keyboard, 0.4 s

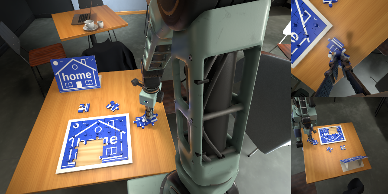R 21 575 387, 0 100 1, 37 -1 93, 11. Base. Camera 662, 0 76 65, 100 0 0

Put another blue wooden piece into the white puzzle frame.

> a97 f1 s50 q29 x11
